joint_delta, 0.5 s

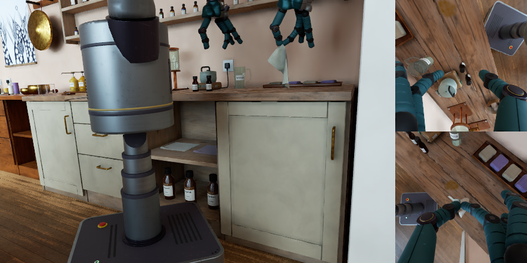R joints 6 48 21 86 -8 50 15, 750 41 1144, -4 48 -87, 100 -2 -5, 0, tips 0 -15 233, 37 124 232, 0 11 234, -37 139 227. L joints -11 13 -28 121 -20 43 18, 518 379 1172, 1 1 -100, -94 -35 -1, 104, tips 0 68 232, 37 -160 210, 0 -65 234, -37 -164 207. Torso joints 240. Camera -14 -1203 992, 24 95 -20, 97 -25 -5

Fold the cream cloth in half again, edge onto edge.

R453548455454467461540501t500531484i500500500m500457476r500504498 L500500500500501501499501t500500500i500495495m500500500r500500500
